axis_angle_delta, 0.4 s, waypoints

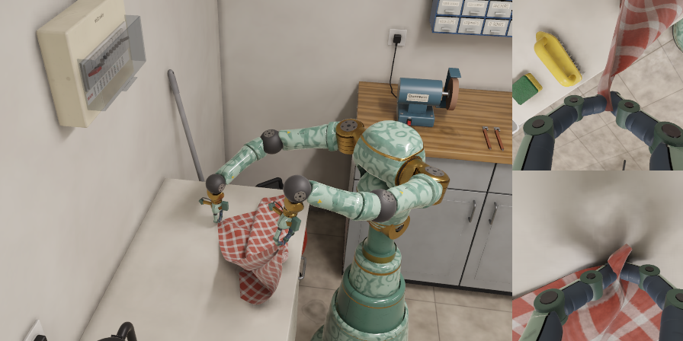R 463 -348 908, 0 0 -100, -79 -61 0, 0, tips 0 7 92, 0 15 94. L 548 119 1211, 21 -7 -97, -97 -8 -21, 0, tips 0 9 96, 0 1 91. Camera 1179 923 2169, -46 -67 -58, -82 57 -1

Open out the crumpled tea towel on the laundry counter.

right position: -0.8 -0.1 3.0; rotation: -0.56 0.12 -0.82 0.3; thumb: 0.0 2.4 -2.7; index: 0.0 -4.0 -3.6
left position: 0.0 0.2 1.7; thumb: 0.0 -3.2 -2.9; index: 0.0 3.0 -3.6
